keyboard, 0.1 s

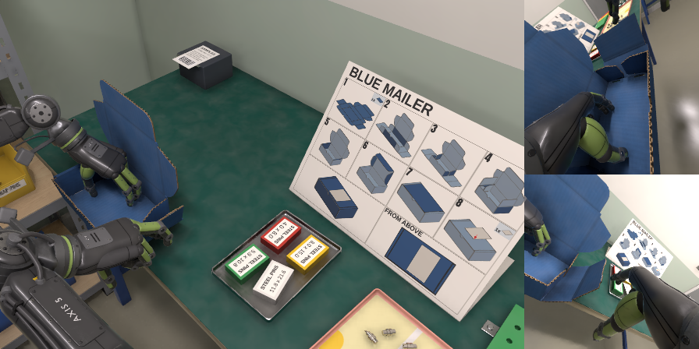R -210 611 441, 24 95 20, 73 -31 60, 96, tips 15 -9 124, 24 103 125, 7 102 125, -10 40 66, -21 39 59. L -323 689 665, 1 100 1, -97 1 23, 73, tips 16 -1 124, 24 -89 125, 6 -89 125, -10 -40 64, -22 -40 58. Base. Camera 1506, 0 69 73, 100 0 0

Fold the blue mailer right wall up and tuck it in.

R> a2 f6 w5 i1 e1 l1 x4 thumb 0 4 0 index 0 -5 0 middle 0 -3 0 L> x4
